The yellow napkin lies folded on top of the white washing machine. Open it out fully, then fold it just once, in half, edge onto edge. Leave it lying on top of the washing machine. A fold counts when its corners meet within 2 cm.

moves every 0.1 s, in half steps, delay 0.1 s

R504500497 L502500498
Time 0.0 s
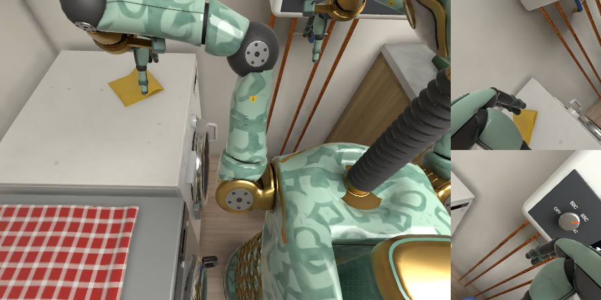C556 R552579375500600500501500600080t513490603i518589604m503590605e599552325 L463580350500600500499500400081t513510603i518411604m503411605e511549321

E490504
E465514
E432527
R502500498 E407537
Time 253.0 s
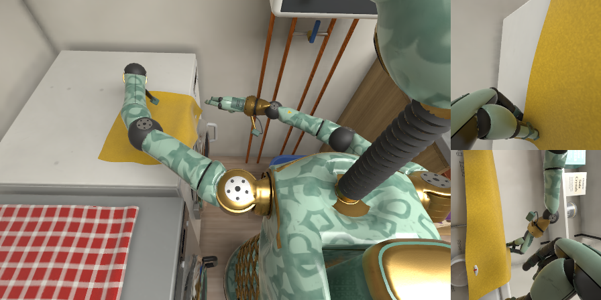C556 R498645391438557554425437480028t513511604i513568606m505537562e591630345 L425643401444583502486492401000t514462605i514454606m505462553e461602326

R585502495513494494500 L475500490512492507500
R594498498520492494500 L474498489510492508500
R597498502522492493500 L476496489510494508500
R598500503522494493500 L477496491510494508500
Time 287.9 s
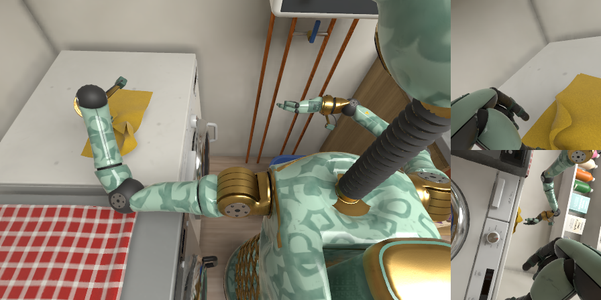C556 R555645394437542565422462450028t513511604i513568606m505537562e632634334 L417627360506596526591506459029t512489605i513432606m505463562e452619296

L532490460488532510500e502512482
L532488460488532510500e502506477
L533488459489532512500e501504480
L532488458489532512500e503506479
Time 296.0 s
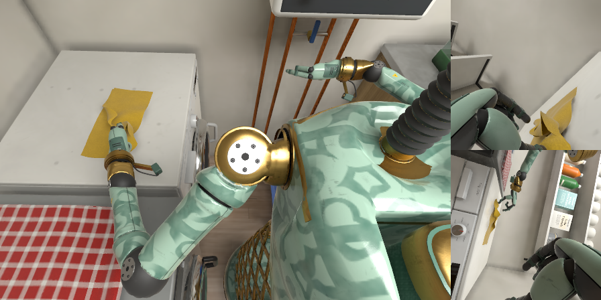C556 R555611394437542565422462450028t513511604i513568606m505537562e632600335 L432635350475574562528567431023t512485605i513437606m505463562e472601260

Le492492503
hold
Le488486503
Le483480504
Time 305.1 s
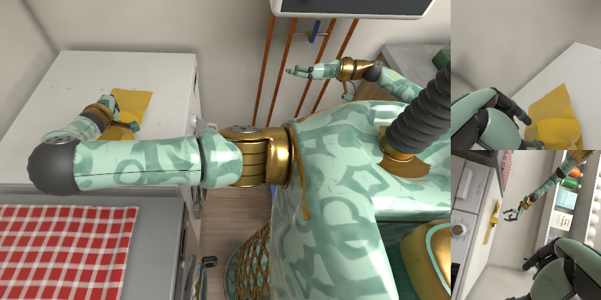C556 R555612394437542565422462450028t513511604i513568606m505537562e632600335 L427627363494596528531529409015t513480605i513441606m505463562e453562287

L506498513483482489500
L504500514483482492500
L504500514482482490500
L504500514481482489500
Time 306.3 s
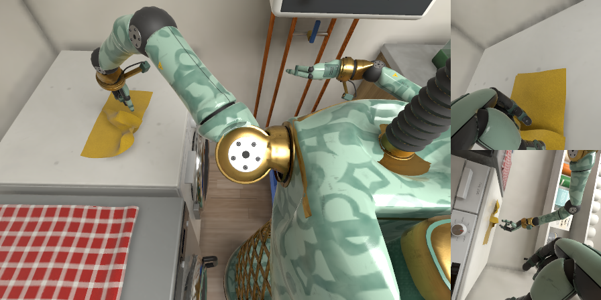C556 R555611394437542565422462450028t513511604i513568606m505537562e632600334 L431629376520597484569474432015t513480605i513441606m505463562e475554336

L503500505490486495500
L504498499
L503498498500500500500
hold
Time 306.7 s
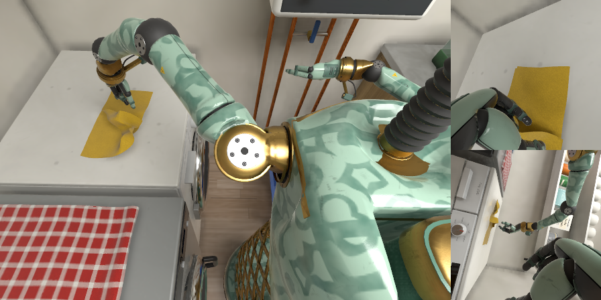C556 R555612394437542565422462450028t513511604i513568606m505537562e632600334 L431629377524595480572469438015t513480605i513441606m505464562e475557338

hold
R501502497 L504500495
R501512497e493514504 L504512495e499520503
R502528496e493530504 L502528496e499538503
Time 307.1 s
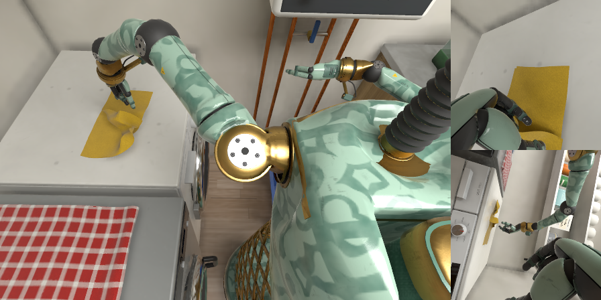C556 R555613394437542565422462450028t513511604i513568606m505537562e632601334 L431631377523595480572469438015t513480605i513441606m505464562e475558338

R502540496e493540504 L502540496e499548503
R502544499e493542504 L503542498e501550504
R501538497e494540506 L505536497e502546503
R502522496e496528505 L504522495e501534502
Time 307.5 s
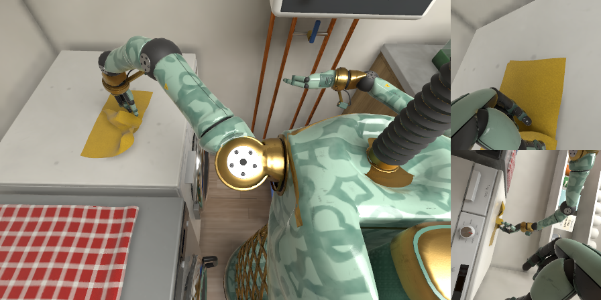C556 R555622394437542565422462450028t513511604i513568606m505537562e632610334 L431640377523595479572469438015t513480605i513441606m505463562e475567338

hold
hold
hold
hold
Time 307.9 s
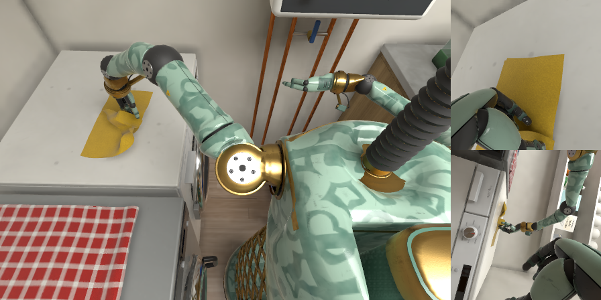C556 R555623394437542565422462450028t513511604i513568606m505537562e632611334 L431641377523595480572469438015t513480605i513441606m505464562e475568338

hold
L503500491
L505500482
L505500478
L504500481
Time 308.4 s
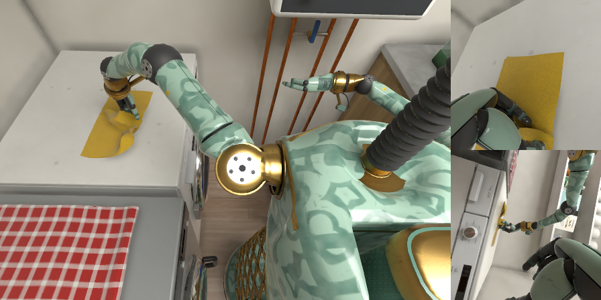C556 R555623394437542565422462450028t513511604i513568606m505537562e632611334 L431641375523595480572469438015t513480605i513441606m505464562e475566337

L504500488
L503500493
L502500496
hold
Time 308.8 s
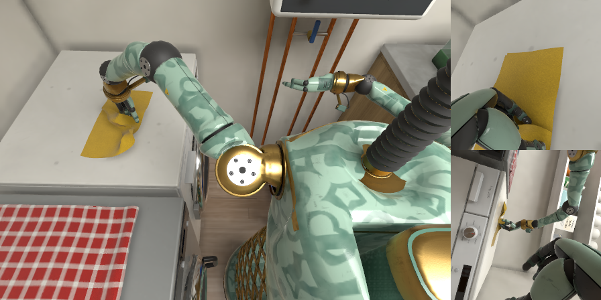C556 R555623394437542565422462450028t513511604i513568606m505537562e632611334 L431641373523595480572469438015t513480605i513441606m505464562e475565337

Lt500497500i500502500
L504498495t500494500i500506500
L506500494t500494500
L506500494t500495500i500506500
L506500494t500495500i501506500
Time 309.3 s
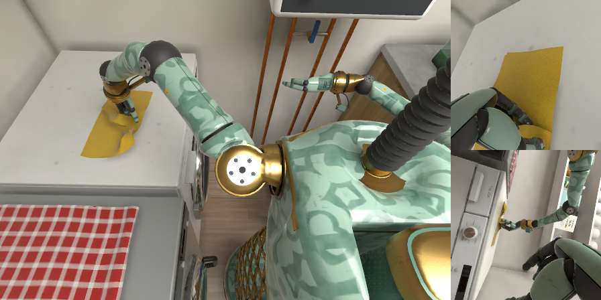C556 R555623394437542565422462450028t513511604i513568606m505537562e632611334 L432641373524595479572469438007t513474605i513446606m505464562e475565337

Lt500495500i501506500
L504498495t500495500i501506500
Lt499495500i500506500
Lt499495500i500506499
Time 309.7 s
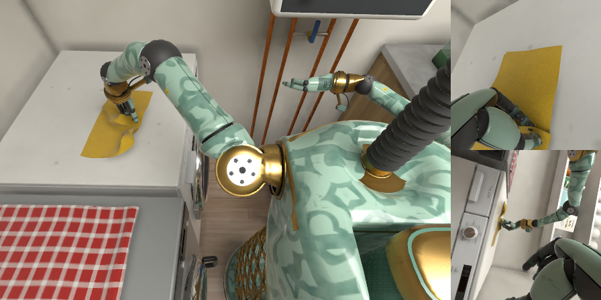C556 R555623394437542565422462450028t513511604i513568606m505537562e632611334 L432641372524595480572469438000t513469605i514453606m505464562e475565336

Lt500494500i501507499
Lt500493499i501507498
Li501505499
Lt501489497i502510497m500500499
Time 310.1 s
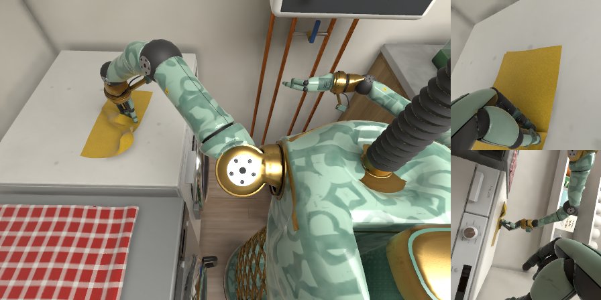C556 R555623394437542565422462450028t513511604i513568606m505537562e632611334 L432641372523595479572469438000t512467606i514455606m505464562e475565337

Lt502484494i503515494m500500497
Lt502483493i503518493
L502500496m500500497
Lm500500497
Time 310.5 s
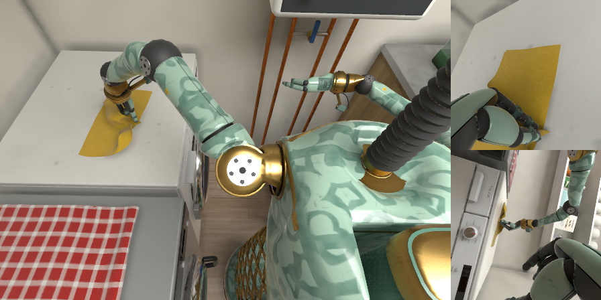C556 R555623394437542565422462450028t513511604i513568606m505537562e632611334 L432641372523595479572469438000t513466605i515456606m505463560e475565337

L502500496
Lm500500497
hold
Lm500500498
Lm500500498
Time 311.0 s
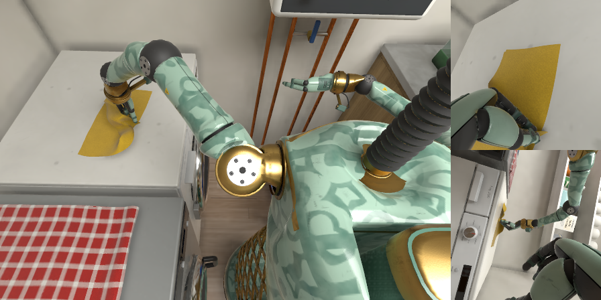C556 R555623394437542565422462450028t513511604i513568606m505537562e632611334 L432642372523595480572469438000t512466605i514457605m505463555e475565336

L500490493504500502500
L496474486508502509500m500499498
L491464479513506513500
L486464475518508512500
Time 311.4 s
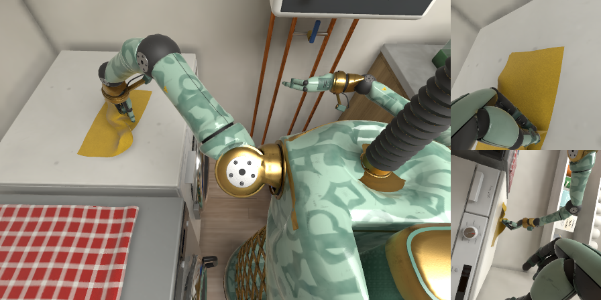C556 R555623394437542565422462450028t513511604i513568606m505537562e632611334 L430637371518597485572476434000t512466605i514457605m505463553e475559333

L479468471521510510500
L471472466524512508500e463480436
L469476463529514508500e455492424
L467478464529514508500
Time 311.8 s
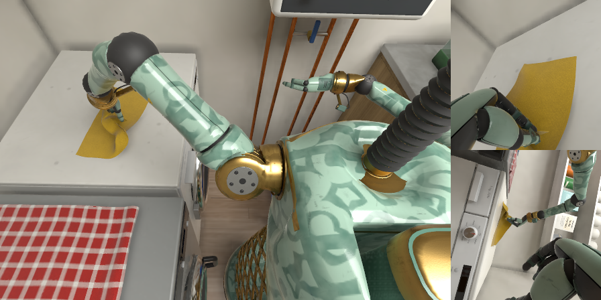C556 R555623394437542565422462450028t513511604i513568606m505537562e632611334 L424631364511599502567494426000t512467605i514458605m505462553e467553317

L478484474522510505500
L494492487
L502496496501502502500
hold
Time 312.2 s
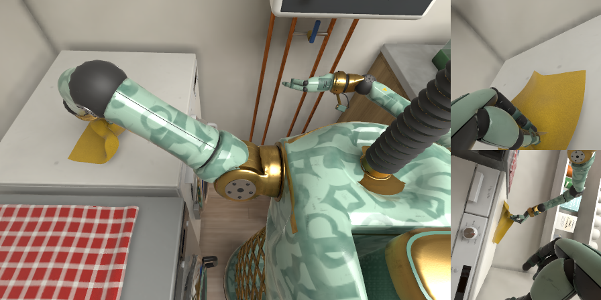C556 R555623394437542565422462450028t513511604i513568606m505537562e632611334 L420629362509599511563503422000t512467605i514458605m505462553e462554308

hold
L502500496
hold
hold
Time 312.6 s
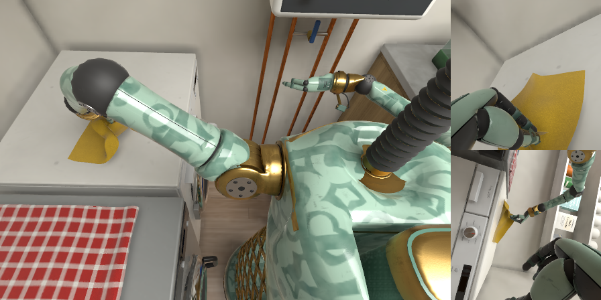C556 R555623394437542565422462450028t513511604i513568606m505537562e632611334 L420629362509599511563503422000t512467605i514458605m505462553e462554308

L508494490505512497500
L517490482507524493500
L519488478510530489500e489510483
L519490478510532489500e491510494
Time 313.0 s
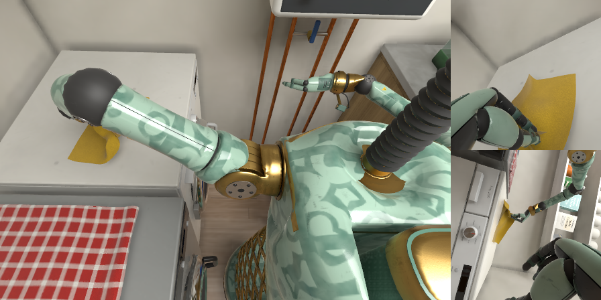C556 R555623394437542565422462450028t513511604i513568606m505537562e632611334 L423628359516598514551504414000t512467605i514458605m505462553e460555303

L519488481510532489500t503481493e491514497
L518488484508532490500e491516501
L519490481508532490500e492518505
L519490481510532489500e490522507
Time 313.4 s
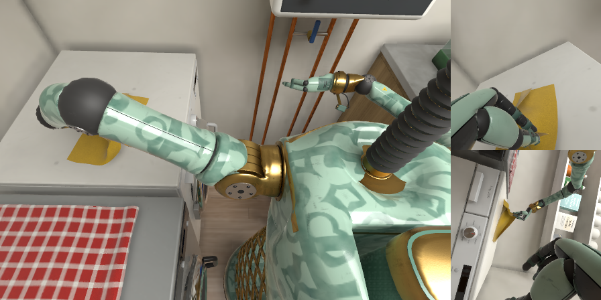C556 R555623394437542565422462450028t513511604i513568606m505537562e632611335 L427625356527595515529507405000t511467605i514458605m505462553e459557302

L519488481508530487500
L519488481508530487500
L520490480510532489500e488530510
L519490481508530490500e489530517
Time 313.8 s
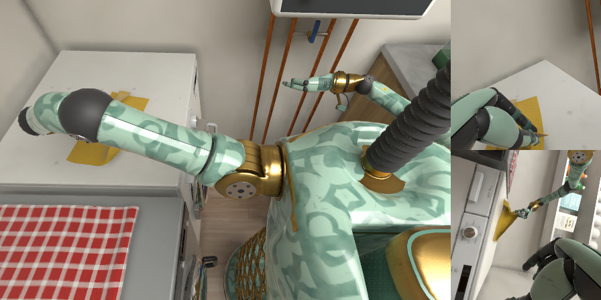C556 R555623394437542565422462450028t513511604i513568606m505537562e632611335 L431623352539591514507512401000t510467605i514458605m505462553e457562303

L513494487505520492500
hold
hold
L505498497
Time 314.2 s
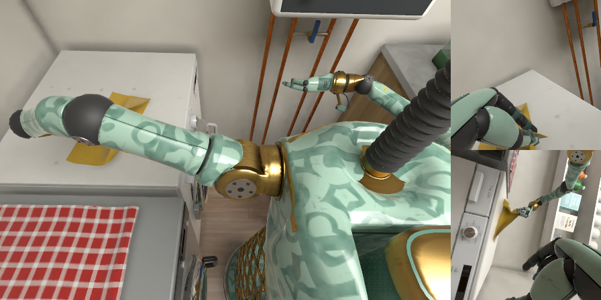C556 R555623394437542565422462450028t513511604i513568606m505537562e632612335 L432622351543590512498514401000t510467605i514459605m505462553e456565304

hold
hold
hold
hold
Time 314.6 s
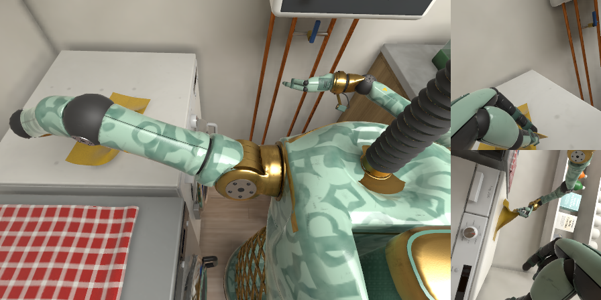C556 R555623394437542565422462450028t513511604i513568606m505537562e632612334 L432622351543590512498514401000t510467605i514459605m505462553e456565304

hold
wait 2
L512474492497500507500
L520448490496502512500
L527442490495504515500
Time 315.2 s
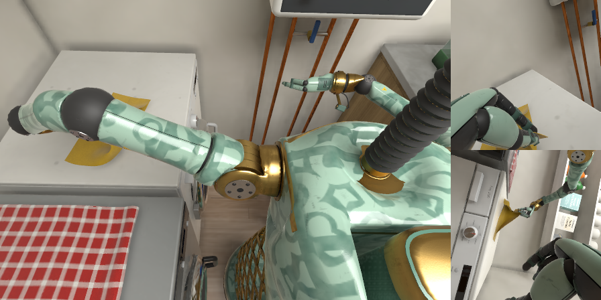C556 R555623394437542565422462450028t513511604i513568606m505537562e632612334 L433617350539592510498512401000t510467605i514459605m505462553e459558303

L531450492494502513500
L536466493495500510500
L541482497494498509500
L547498498492496505500
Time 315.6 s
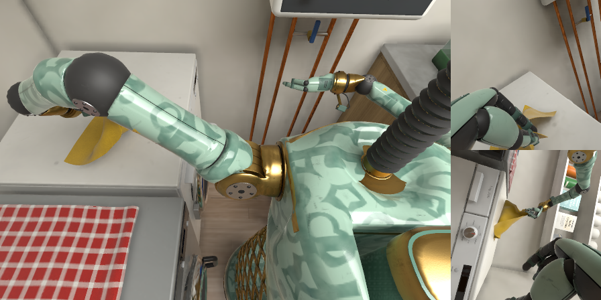C556 R555623394437542565422462450028t513511604i513568606m505537562e632612335 L440610349530595506497508400000t510467605i514458605m505462553e467546303

L553510497492494505500
L554518496492494505500e526474493
L554522496491494504500e510486472
L552530495491494504500e502494466
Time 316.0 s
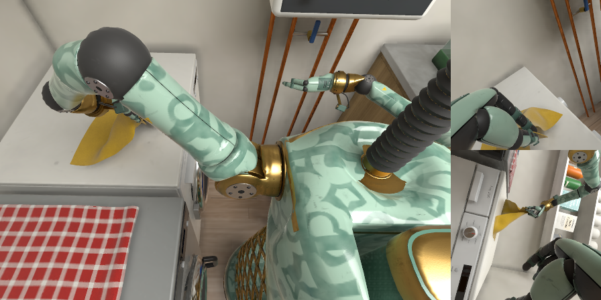C556 R555623394437542565422462450028t513511604i513568606m505537562e632611335 L452613348526596501501500400000t510466605i514458605m505462553e473540299

L551536493492494505500e499500477
L547542491491492504500e498502494
L539542491491494504500
L524526494494496502500
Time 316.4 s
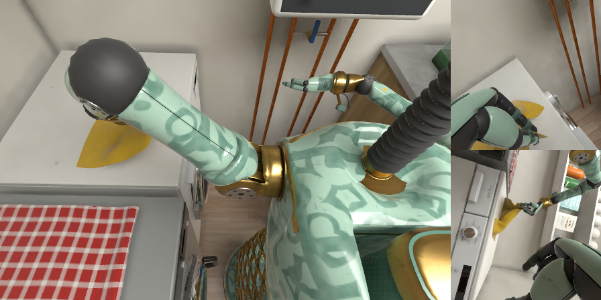C556 R555623394437542565422462450028t513511604i513568606m505537562e632611335 L461622347523597495507494400000t510466605i514458605m505462553e473540296

hold
hold
hold
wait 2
L501500502
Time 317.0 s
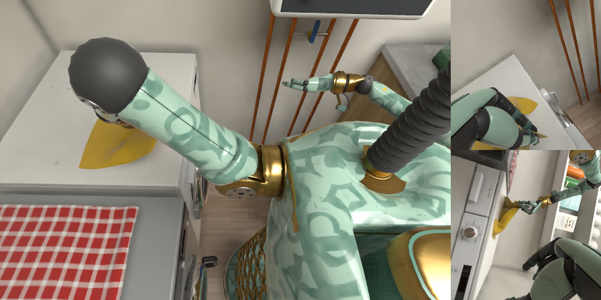C556 R555623394437542565422462450028t513511604i513568606m505537562e632611335 L462623347523597495507493401000t510466605i514458605m505462553e473540296

hold
hold
hold
hold
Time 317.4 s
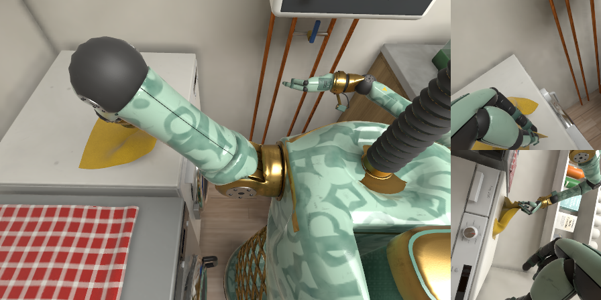C556 R555623394437542565422462450028t513511604i513568606m505537562e632611335 L462623347523597495507493401000t510466605i514458605m505462553e473540296

L517510475495502503500
L530522454492504505500e501498480
L534526449489504505500e496502476
L533528455486504504500e497502488
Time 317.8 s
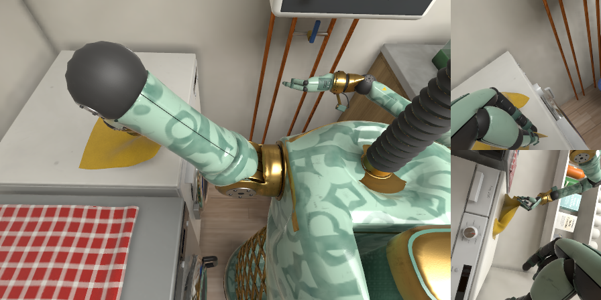C556 R555623394437542565422462450028t513511604i513568606m505537562e632611335 L466627340520597489506488401000t510466605i514458605m505462553e473540292

L531534468483498506500
L531540482477490508500
L531548499472484509500
L527548509475482509500t504482494
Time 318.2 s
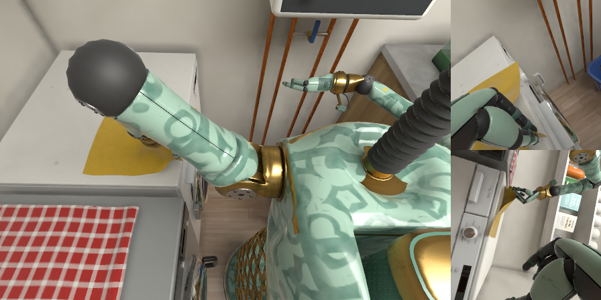C556 R555623394437542565422462450028t513511604i513568606m505537562e632611335 L473636336516595474513472405000t510466605i514457605m505462553e473540300

L518530505484488505500
L508510497
L501500494500500500500
hold
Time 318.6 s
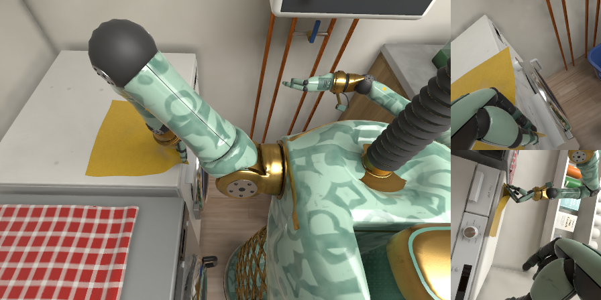C556 R555623394437542565422462450028t513511604i513568606m505537562e632611335 L475640336515594468518466408000t510465605i514457605m505462553e473541307

hold
hold
hold
L503500498
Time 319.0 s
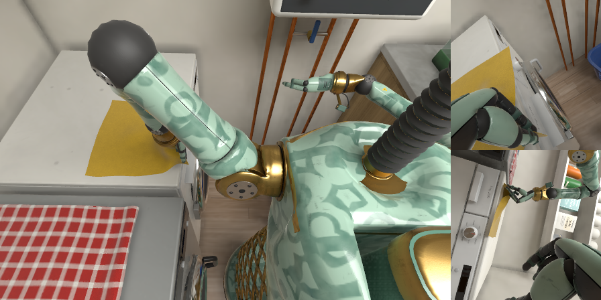C556 R555623394437542565422462450028t513511604i513568606m505537562e632611335 L475640336515594468518466408000t510465605i514457605m505462553e473541307

Lt504485494i503514494
Lt503498498i500501499m500501503
Lt503517500i499483501m500501507
Lt503525500i499475500m500500507
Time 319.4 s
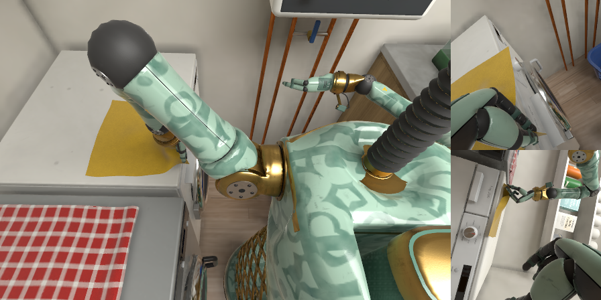C556 R555623394437542565422462450028t513511604i513568606m505537562e632611335 L475640336515594468518466408000t511469605i514453606m506463556e473541307

Lt502524499i499476499m500500505
Lt501513499i500487499m500501503
Lm500500502
Lt500501500
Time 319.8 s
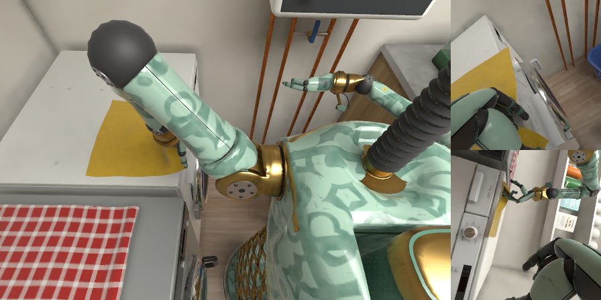C556 R555623394437542565422462450028t513511604i513568606m505537562e632611335 L475640336515594468518466408031t513491604i513431605m506464562e473541307

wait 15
Le492504495
Le484510482
Le469520463
L503500493e458530446
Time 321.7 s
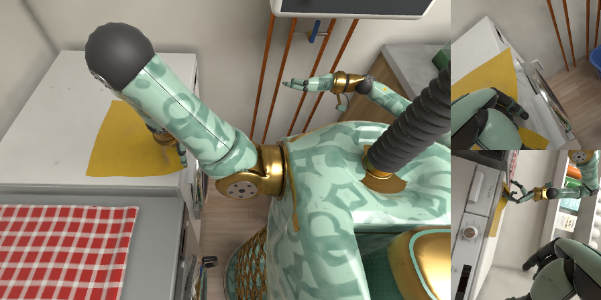C556 R555623394437542565422462450028t513511604i513568606m505537562e632611335 L474640337514594470520468407032t513491604i513430605m505463562e471543304

Le453538442
Le461540451
Le466542458
Le469546460
